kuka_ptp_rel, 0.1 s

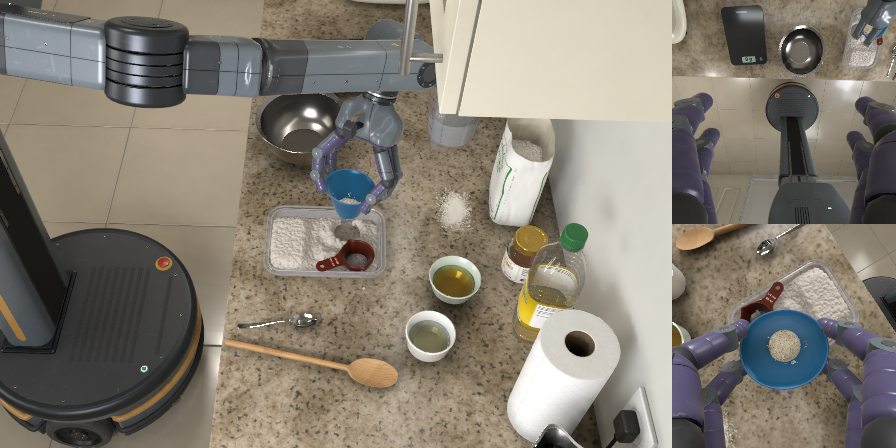R joints 94 17 -121 50 -81 94 60, 690 -200 1039, -23 -40 -89, -86 50 0, 68, tips 22 -44 175, 22 43 176, -22 39 176, -22 -39 176. L joints 110 40 -77 90 -73 115 -35, 525 103 1441, 0 0 -100, 0 -100 0, 151, tips 22 88 176, 22 -88 176, -22 -88 176, -22 88 176. Torso joints 802. Camera 658 -1084 2087, 1 61 -79, 100 2 2

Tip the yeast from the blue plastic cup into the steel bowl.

R: PTP_REL {A1 0.07, A2 0.06, A3 0.02, A4 0.07, A5 0.00, A6 0.04, A7 0.00}
R: GRIP(53.7)
